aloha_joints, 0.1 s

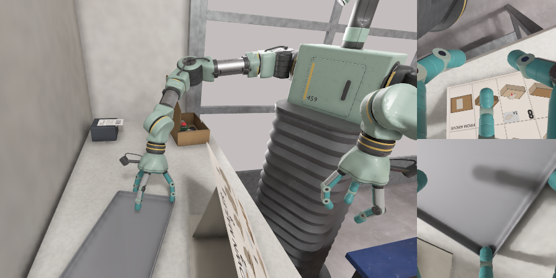R joints 82 40 -112 76 -103 47 -10, 623 -250 34, 30 22 -93, -75 -55 -37, 134, tips 0 -75 147, 66 39 146, -65 37 147. L joints 81 51 -78 133 -132 120 110, 368 211 201, 0 -1 -100, 35 94 -1, 52, tips 0 34 147, 30 -17 147, -30 -17 147. Torso joints 461. Base. Camera 895 287 549, -62 -65 -44, -75 66 8
[1.414, 0.886, -1.360, 2.320, -2.301, 2.096, 1.924, 0.37, 0.000, 0.034, 0.147, 0.030, -0.017, 0.147, -0.030, -0.017, 0.147, 1.435, 0.690, -1.955, 1.330, -1.801, 0.826, -0.179, 0.94, 0.000, -0.075, 0.147, 0.066, 0.039, 0.146, -0.065, 0.037, 0.147, 0.461, 0.000, 0.000, 0.000]

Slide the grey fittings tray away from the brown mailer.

[1.414, 0.886, -1.360, 2.321, -2.301, 2.096, 1.925, 0.37, 0.000, 0.034, 0.147, 0.030, -0.017, 0.147, -0.030, -0.017, 0.147, 1.401, 0.594, -1.898, 1.130, -1.639, 0.876, -0.512, 0.93, 0.000, -0.075, 0.147, 0.064, 0.036, 0.147, -0.065, 0.038, 0.147, 0.461, 0.000, 0.000, 0.000]
